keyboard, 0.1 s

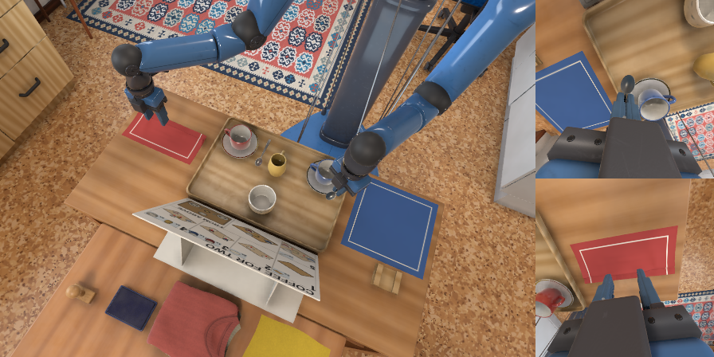R -278 831 575, 6 100 -2, -92 7 39, 43. L 258 812 348, 1 100 0, -56 1 83, 5. Base. Camera 926, 6 91 42, 100 -7 0

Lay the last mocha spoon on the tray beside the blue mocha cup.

L> a9 r1 w12 q3 x5
